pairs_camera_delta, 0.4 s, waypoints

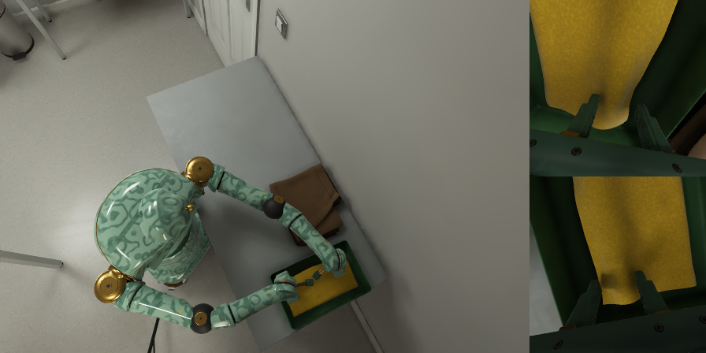R 102 441 1334, 16 29 95, 42 85 -33, 47. L 286 360 1373, 20 30 93, -40 -84 36, 50. Base. Camera 2224, 6 -33 -94

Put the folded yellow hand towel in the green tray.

R: position x=+3 y=+4 z=-4 rotation rx=+0.7 ry=-0.2 rz=+0.1 grip=-5 | L: position x=+5 y=+10 z=-6 rotation rx=+0.9 ry=+0.2 rz=-0.4 grip=-8 | base forward=+0 left=+0 turn_left=+0.0
